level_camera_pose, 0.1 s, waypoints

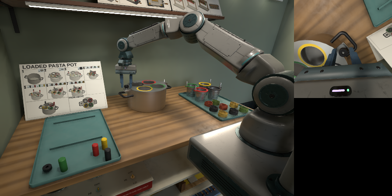R -112 275 854, 0 100 0, -100 0 6, 38. Base. Camera 1308, 1 38 93, 100 -2 0
R472569463500600500400500506038 B500500500

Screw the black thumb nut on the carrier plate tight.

R472569464500600500410500457038
